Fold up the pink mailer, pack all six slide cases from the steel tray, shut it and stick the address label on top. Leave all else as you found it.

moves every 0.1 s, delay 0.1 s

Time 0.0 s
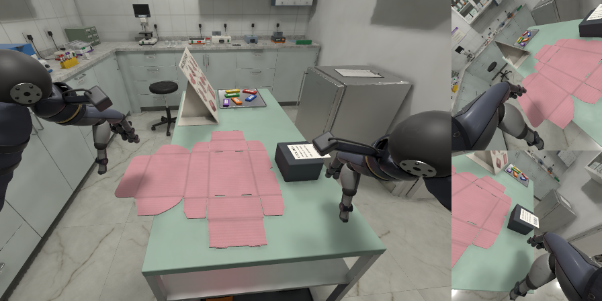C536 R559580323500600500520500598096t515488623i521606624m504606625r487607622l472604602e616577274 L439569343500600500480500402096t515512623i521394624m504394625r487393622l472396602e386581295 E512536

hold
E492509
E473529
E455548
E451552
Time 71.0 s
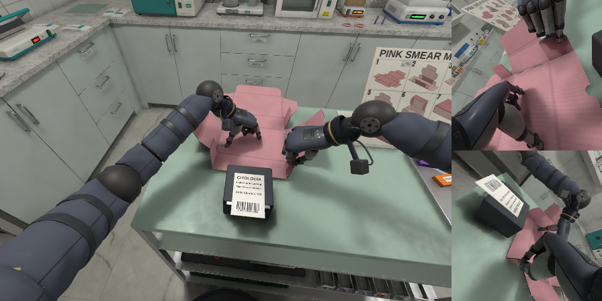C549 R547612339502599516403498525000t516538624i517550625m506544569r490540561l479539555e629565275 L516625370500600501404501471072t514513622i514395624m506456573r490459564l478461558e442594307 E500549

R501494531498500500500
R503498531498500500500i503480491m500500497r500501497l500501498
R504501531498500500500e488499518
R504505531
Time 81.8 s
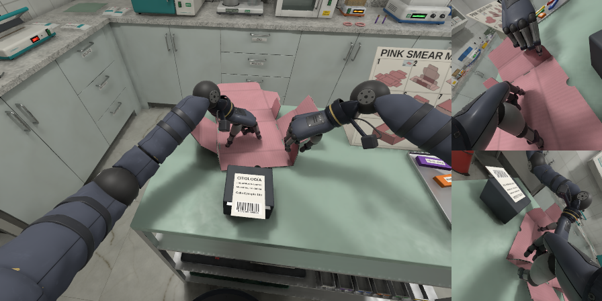C549 R552613350498598517400498500014t515526625i515567625m506543574r490540566l478539559e623568282 L516623369504600503404505472069t515510624i515397625m506456574r490459566l479461560e441596305 E500549

hold
Rt500506500i500495500
hold
Rt500506500i500494500
Rt500505500i500494500 Lt503491502
Rt500505500i501494500
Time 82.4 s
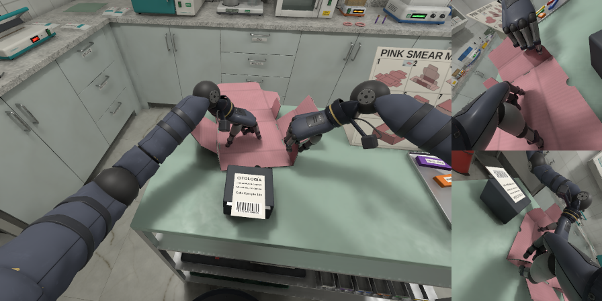C549 R552613350498598517400499500006t515532625i515562626m506543574r490540566l478539559e623568282 L516623369504600503404505472069t515510624i515397625m506456574r490459566l479461560e441596305 E500549

Rt500505500i501494500
Rt500505500i501494500
Rt500505500i501494500
Rt500506499
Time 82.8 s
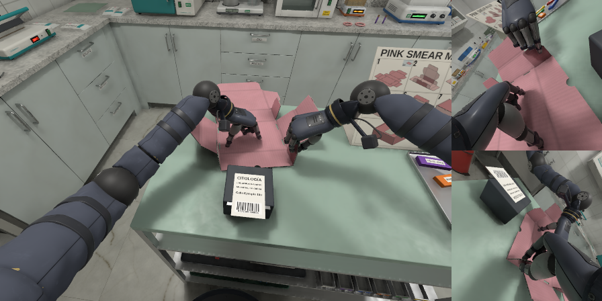C549 R552613350498598517400499500000t515538625i516555626m506543574r490540566l478539559e623568282 L515623369504600503404505472069t515511623i515397625m506456574r490459566l479461560e441595305 E500549

Rt501510496i502489496m500500499r500500499 Lt503491503
Rt502520491i503479490m500500497r500500497l501500497
Rt503528486i505471484
Ri504472485m500500497r500500497
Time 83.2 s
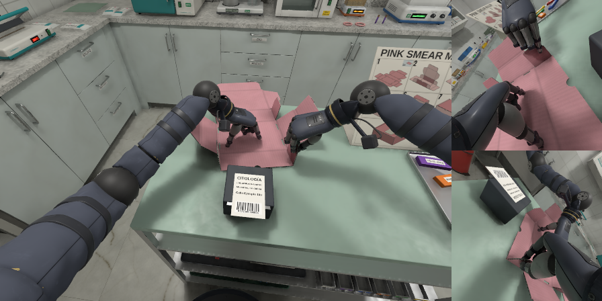C549 R552613350498598517400498500000t515540624i518552626m506543573r490540565l479539558e623568282 L516623369504600503404505472069t515510624i515397625m506456574r490459566l479461560e441595305 E500549

Rt503527487m500500497r500500497l501501498
Rm500500497r500500497l501501498
R498500495500504500500m500500497r500500497l500500498
R496500486500508500500m500500497r500500497l500500498
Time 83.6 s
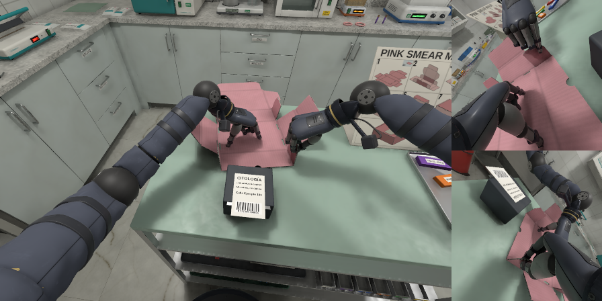C549 R552613350498598517400498500000t515540624i517552625m506544569r490540561l479540555e623568282 L516623369504600503404505472068t516510624i515397625m506456574r490459566l479461560e441596305 E500549

R494500481500510500500 Lt502493502
R493500480500511500500t505526488m500500497r500501497l500501498 Lt501493502
R491501481499511500500 Lt499494502
R490501482499511500500 Lt498495501
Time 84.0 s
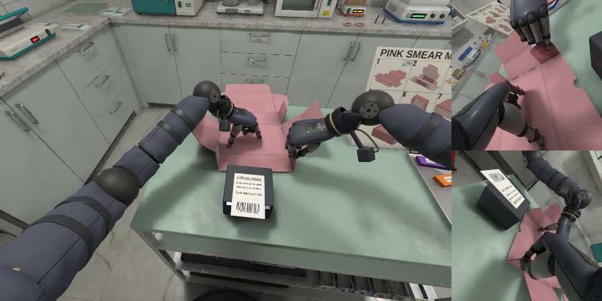C549 R550613343501598518401499514000t515541624i517552625m506544566r491540558l479540553e627567276 L516623369504600503404505472067t518508624i515397625m506456574r490459566l479461560e441596305 E500549

R493500487500508501500m500501498r499501499l500501499
Lt496495501
Lt496496501
Rr500502499 Lt495496501
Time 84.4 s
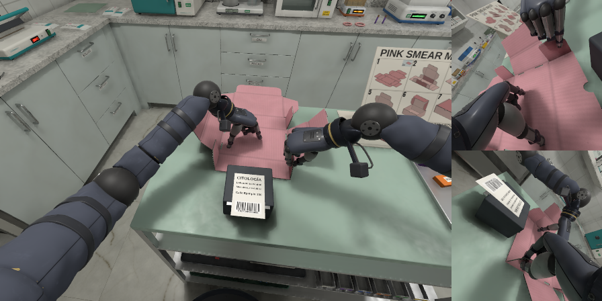C549 R547613337502598517403498525000t515541624i517552625m506544563r490541557l478541551e629566273 L516623369504600502404505472067t518509624i515397625m506456574r490459566l479461560e441596305 E500549

hold
L502502501500505500500t494496501
L505498501499511503500
L507495501499515504500t494498500
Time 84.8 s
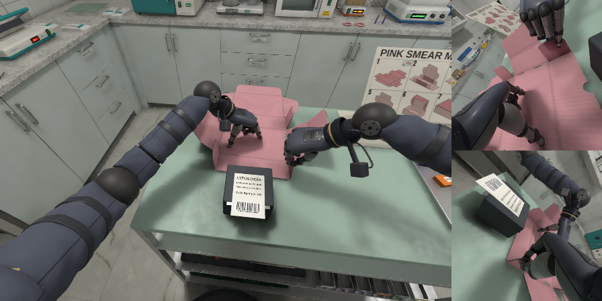C549 R547613337502598517403498525000t515541624i517552625m506545563r490543556l478542551e629567273 L516623369503600502404504474067t517508624i515397625m506456574r490459566l479461560e442595306 E500549

L508493500499515504500t498500500
L511494500499510503500t502504499
L516498500t503504499e513484507
L514504500e506489505
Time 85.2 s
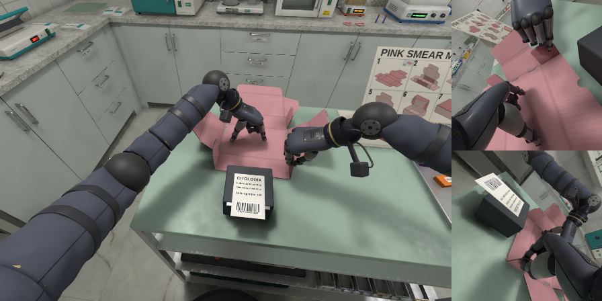C549 R547613337502599517403498525000t515540624i517552625m506545563r490543556l478542551e629566273 L520621369498600500400498493065t512507624i515397625m506456574r490459566l479461560e449587309 E500549

L506509500e500497501
L500512500e498502500
L498513500e497502500
L498516500
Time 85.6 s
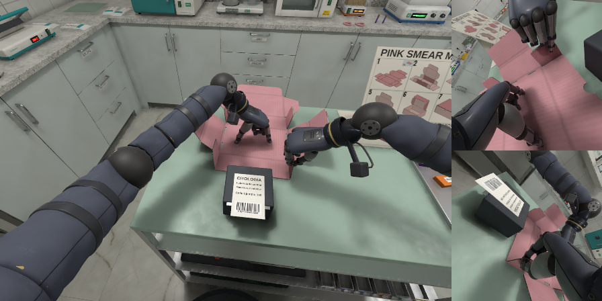C549 R547613337502599517403498525000t515540624i517552625m506545563r490543556l478542551e629566273 L524624369498600500400498494068t515510624i515397625m506456574r490459566l479461560e450585310 E500549

L499521501
Rt506526487i505473486 L499522501t501500500
L498523501
Li500498499
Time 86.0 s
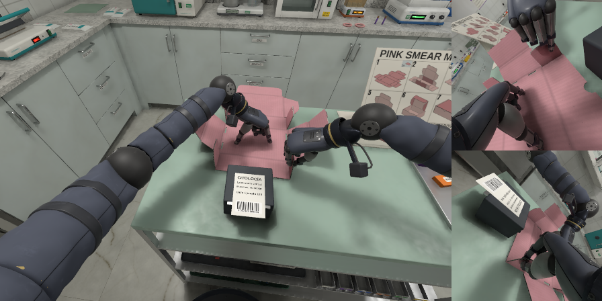C549 R548614338503598517403498525000t514541624i517552626m506545563r490543556l478542551e629567274 L524624370500600501400500494070t515512623i515397625m506456574r490459566l479461560e450585311 E500549

Lt501498501
Lt501497501i500497499
R502496507499499500500 Lt501496501
R506493515498498500500 Li501496498
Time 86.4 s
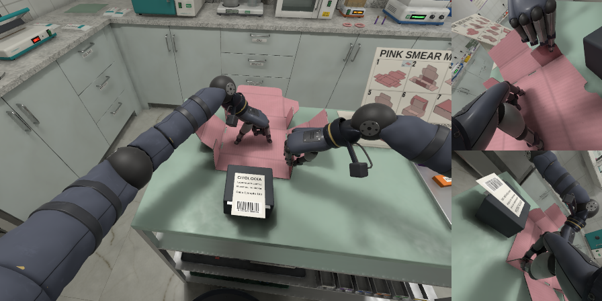C549 R548613338503598517403498525000t514541624i516552626m506545563r490543556l478542551e629567274 L524624370501600501400501494070t515513623i515398625m506456574r490459566l479461560e450585312 E500549

R507492521497499500500 Lt501496501
R506494525497500500500e493496514 Lt501495501i501496498
R505497528498500500500
R505500529499500500500
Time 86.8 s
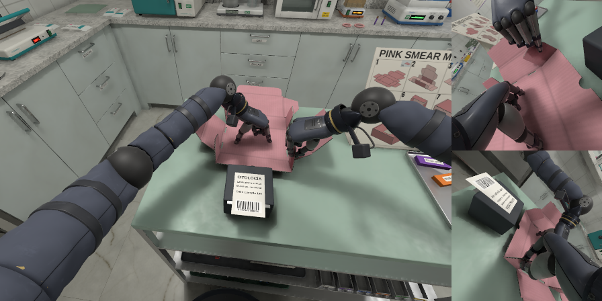C549 R549610345502599513403499524000t516540624i517551625m506545563r490543556l478542551e627566279 L524624370500600502400500494070t514512622i514397624m506456574r490459566l479461560e451585312 E500549

R504503522499500500500 Lt503494502
R503505513 Li502496499
R503505508 Lt503494501
hold
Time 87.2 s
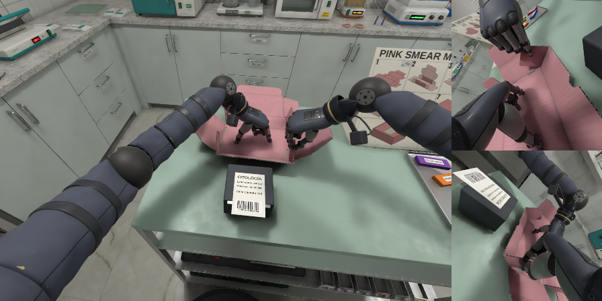C549 R550609350502599512403499523000t516540624i517551625m506545563r490543556l478542551e624566283 L524624370500600502400500494070t514511623i514396624m506456574r490459566l479461560e451585312 E500549

Lt503495501i502497499
L499523501498500502500
R503508512
R505512520499500500500 Lt503496501i502499500
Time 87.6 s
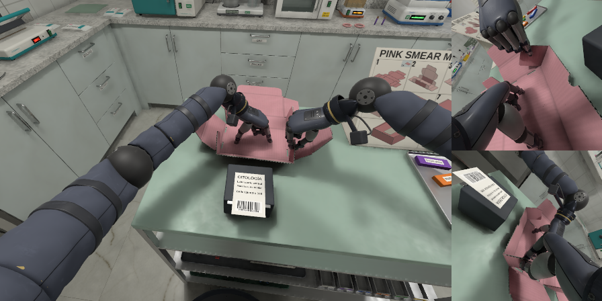C549 R550609351502599512403499523000t516540624i517551625m506545563r490543556l478542551e624566283 L524624370499600502400499494070t515511623i515395624m506456574r490459566l479461560e451584312 E500549

R506515524498500500500
R506518524497500500500
R505522522 Li502500500
R503524519498500500500
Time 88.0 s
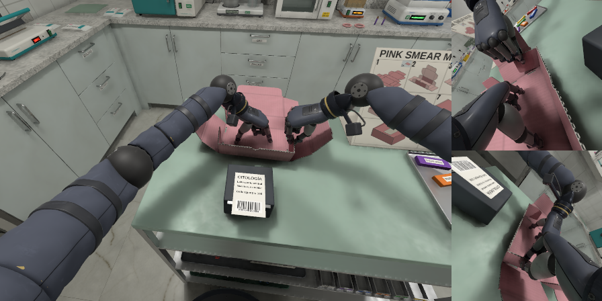C549 R551611358501599510403498523000t516540624i517551625m506545563r490543556l478542551e621568287 L524624370499600502400499494070t515510623i515394624m506456574r490459566l479461560e451584312 E500549

R503516509 Li502501500
R503505496500500499500
R503497488 Li501502501
R503496484501500499500
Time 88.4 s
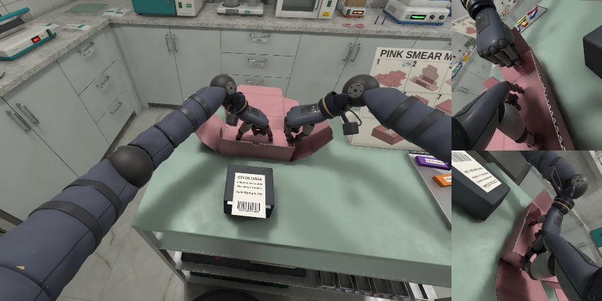C549 R552613360501600510403498523000t515540624i517552625m506545563r490543556l478542551e619569288 L524624370499600501400499494070t516510623i516394623m506456574r490459566l479461560e451584312 E500549

R502497482501500499500 Li501503502
R501498481501500499500 Li501504502
R501501487
hold
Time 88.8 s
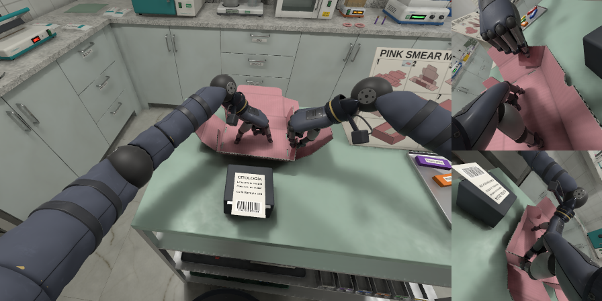C549 R552609351502599513403499523000t517541623i517551625m506545563r490543556l478542551e624567282 L524624370499600501400499494070t516510623i515394624m506456574r490459566l479461560e451584312 E500549

Li501505502
L498522500
R501502503t502524489 Lt501496501
Li501506502
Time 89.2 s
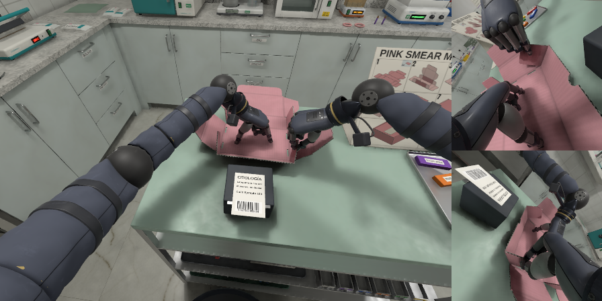C549 R552610350502599513403499523000t517542623i517549625m506545563r490543556l478542551e625567281 L524624370499600501400499494070t516510623i515394624m506456574r490459566l479461560e451584312 E500549

Rt501517493i503483492
Rt501505498i501496498
R501503504t501500499i500501500 Lt501495501i501506502
Rt500499499i499501499
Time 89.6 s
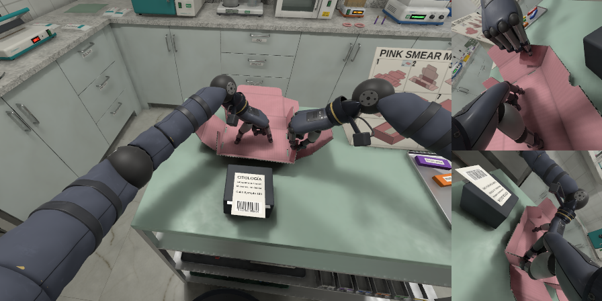C549 R552609350502599513403499523000t517540624i517551625m506545563r490543556l478542551e625567281 L524624370500600501400500494071t515511623i515395624m506456574r490459566l479461560e451584312 E500549

Rt500498499i499502499 Li501507502
Rt500497500i499505500m500500501r500499501l500500501
Rt499486501i499516500m500499505r500498504
Rt499485501i499515500m500499504r500499503l501498505 Li502508503
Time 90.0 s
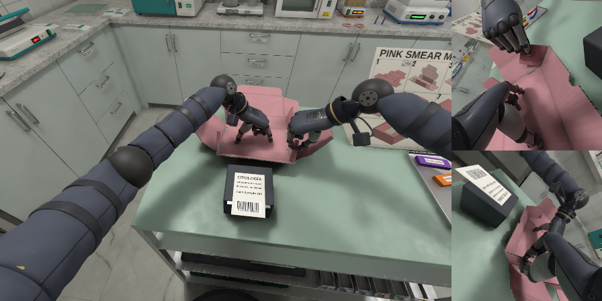C549 R552610350502599513403499523000t517536623i516556625m506545563r490542557l478542552e625567281 L524624370500600501400500494071t515511623i515394624m506456574r490459566l479461560e451584312 E500549

Rt498491500i499510500m500499507r500499506l500499503
Rt499498500l501497504 Li502509503
R501501503m500501504r500500504l501498503
R501497503m500500502r500500502l501499503
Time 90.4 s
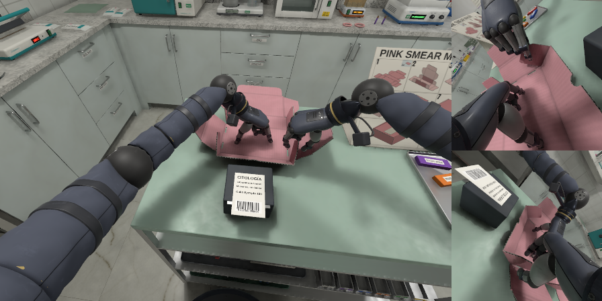C549 R552610350502599513403499523017t515524624i515570625m507543571r490541563l479539556e625567281 L524624370499600501400499494070t515511623i515395624m506456574r490459566l479461560e451584312 E500549

R502490504m500500502r500500502
R503474506m500500502e501488502
R504466513500500500500r500499501l500501501e498485507 Li501509503
R506476529502499500500e490492516 Lt500495501
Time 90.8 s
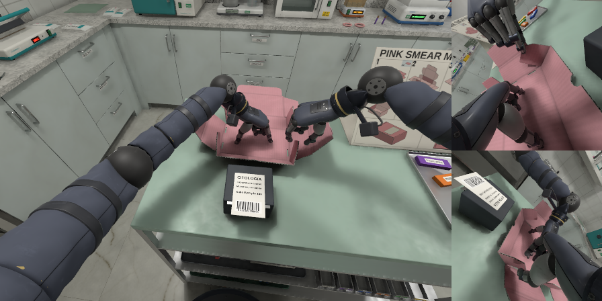C549 R552603351502599513403499523017t515524624i515570625m507543573r490541565l479539558e625564282 L524624370499600501400500494070t515511623i515395624m506456574r490459566l479461560e451584312 E500549

R507491543503497499500e483498523
R508501550503497499500e479500526 Li502510503
R507504550503498499500e477500526
R507504550504498499500
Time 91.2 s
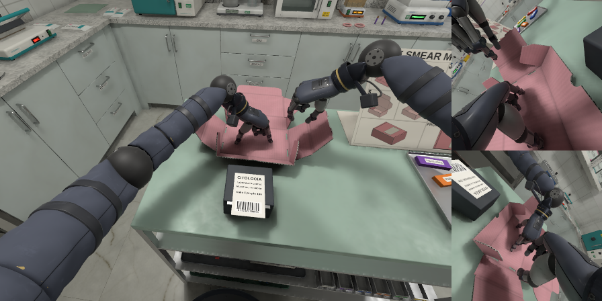C549 R555596368502598517402499520017t515524624i515570625m507543574r490540566l479539559e618562291 L524624370500600501400500494071t515511623i515395624m506456574r490459566l479461560e451585312 E500549

R507503551504497498500
R508503551504497498500 Li502511503
R507509546504498499500
R506525533503499499500
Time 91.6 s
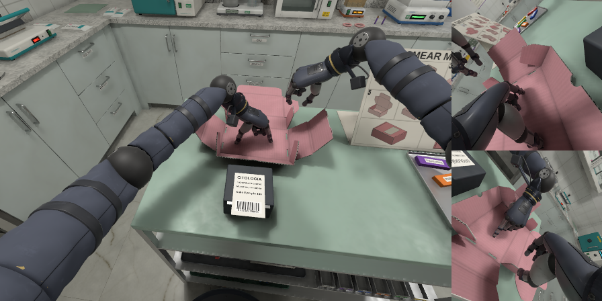C549 R558597389503597523401500516017t515524624i515570625m507543574r490540566l479539559e605562303 L524624370500600501400500494071t515511623i515395624m506456574r490459566l479461560e451585312 E500549

R504533520502499499500
R503523511
Li502512504
R501503503
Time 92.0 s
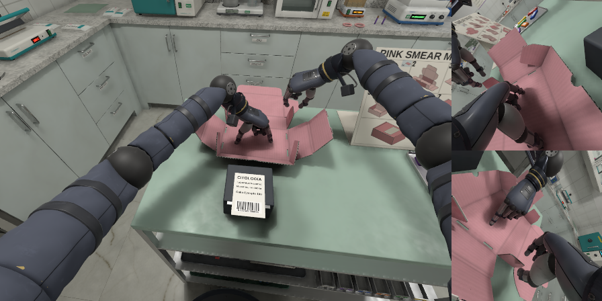C549 R559605395504597525401500515017t515524624i515570625m507543574r490540566l479539559e597565308 L524624370500600501400500494071t515511623i515395624m506456574r490459566l479461560e450585312 E500549

hold
R501506504
R501513505 L497524500
R501520506 L497525500
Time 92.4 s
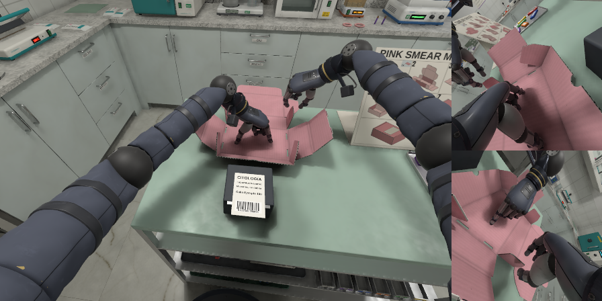C549 R559606396504597525401500515017t515524624i515570625m507543574r490540566l479539559e597565308 L524624370500600501400500494071t515512623i515395624m506456574r490459566l479461560e451585312 E500549

R501524506
R501522505e498505500 Li502512504
R501513504
Lt500494501
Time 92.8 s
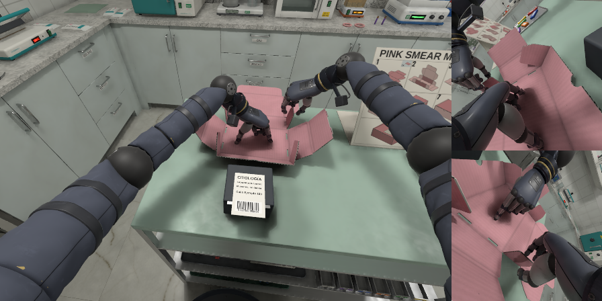C549 R559614396504597525401500515017t515524624i515570625m507543574r490540566l479539559e595568308 L524624370500600501400500494071t515512623i515396624m506456574r490459566l479461560e451585312 E500549

hold
hold
R501504504
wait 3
Rt500505500i500496500
Li502510503
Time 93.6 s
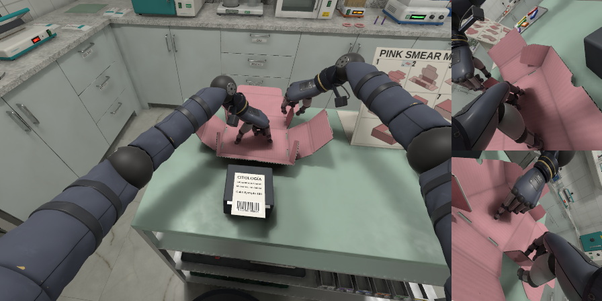C549 R560614396504597525401500515017t515525624i515570625m507543574r490540566l479539559e595568308 L525624370500600502400500494071t515512623i515397624m506456574r490459566l479461560e451585312 E500549

Ri500496500
Rt500504500i500496500
Rt500504500i500496500
Ri501495500
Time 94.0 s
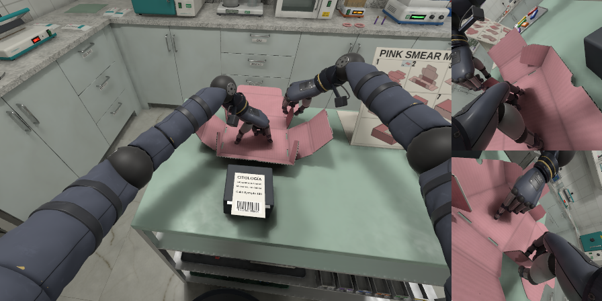C549 R560614396504597525401500515010t515530624i515565625m507543574r490540566l479539559e595568308 L525624370500600502400500494071t515512623i515397624m506456574r490459566l479461560e451585312 E500549

Rt500504500i501495500
Rt499504500i500495500
Rt499504500i500495500
Rt500504500i500495500
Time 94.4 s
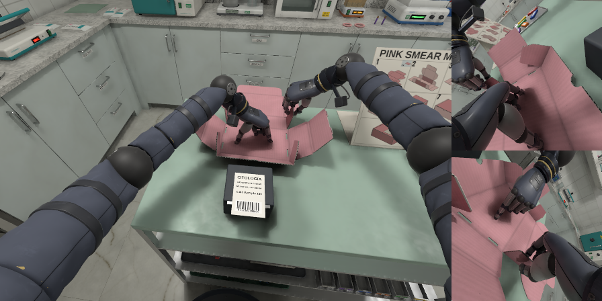C549 R559614396504597525401500515001t515535624i516558625m507544574r490540566l479539559e595568308 L525624370500600502400500494071t515512623i515397624m506456574r490459566l479461560e451585312 E500549

Rt500504500i500495500 Li502509503
Rt500504500i500495500
Rt500502500i500498500 Lt499494501
Rt501511496i502489495m500500499r500500499l500500499
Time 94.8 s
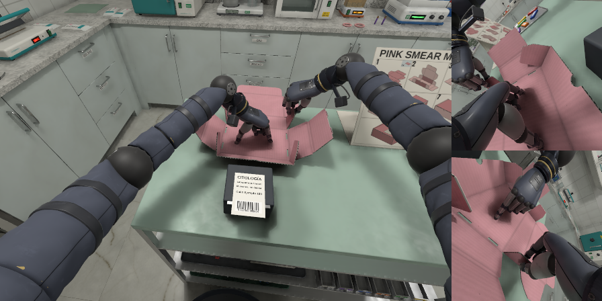C549 R559614396504597525401500515000t515538625i516554626m507544574r490540566l479539559e595568308 L524624370500600502400500494071t515512623i515396624m506456574r490459566l479461560e451585312 E500549

Rt502521491i504479490m500500497r500500497l500500497
Rt504528486i506473485
Rt503526487m500500497r500500497l501501497
R501503503t503526488m500500497r500500497 Li502510502
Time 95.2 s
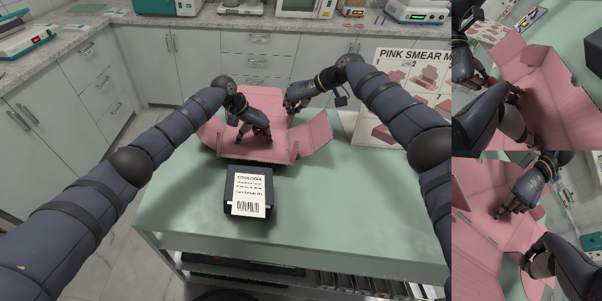C549 R559614396504597525401500515000t515541624i516553625m507544571r490540563l479539556e595568308 L525624370500600501400500494071t515512623i515396624m506456574r490459566l479461560e451585312 E500549

Rm500500497r500500497l501501498
Rm500500497r500500497l500500498 L497525501
Lt500494501
Rm500500497r500501497l500500498
Li502511504
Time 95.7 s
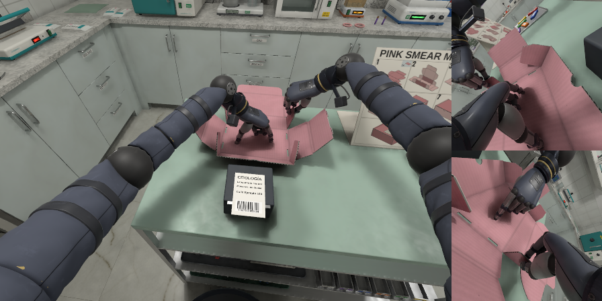C549 R559614396504597526401500515000t515540624i517552625m507544567r490540559l479540553e595568308 L525624370500600501400500494071t515512623i515395624m506456574r490459566l479461560e451585312 E500549

Rm500500497l500501498
R499500498m500501498r499501499
R496496490
R496494485 Li501511503
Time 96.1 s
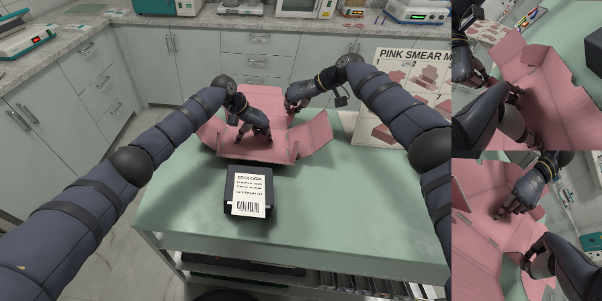C549 R559614396504597526401500515000t515540624i517552625m507544564r490541557l478541551e596568307 L525624370500600501400500494070t515512623i516396624m506456574r490459566l479461560e451584312 E500549

R496494482r500502499
R495497480 Lt498494501
R493499479
R493503479
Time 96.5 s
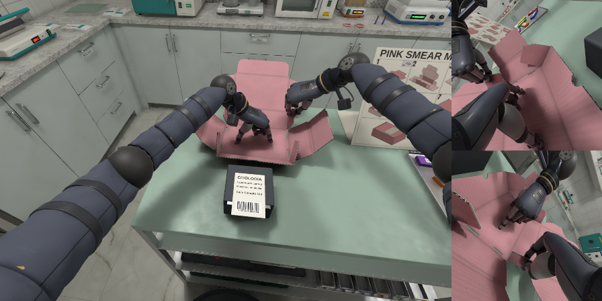C549 R557610388504596526401500515000t514541624i516552625m507545563r490543556l478541551e605568302 L525624370500600501400500494071t516512623i516396624m506456574r490459566l479461560e451584312 E500549

R494506480
R495510481t506526488
R495513481e513502487
R496517482 Lt497494501i500511503
